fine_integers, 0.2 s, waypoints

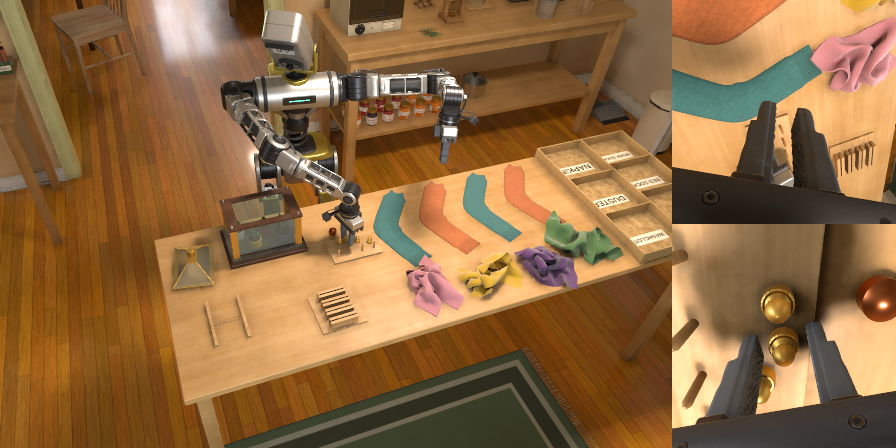R 469 111 23, -1 -1 -100, -92 -40 1, 33. L 445 429 317, 28 -9 -96, 93 -24 29, 14. Base. Camera 1832 -247 1449, -70 16 -69, 20 98 3
46927,11054,2268,26239,-17112,-11,3327,44504,42862,31726,22876,17659,2474,1361,0,0,0

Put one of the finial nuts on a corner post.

46933,11051,2620,26203,-17256,61,27,44505,42859,31727,22876,17659,2474,1361,29,5,3
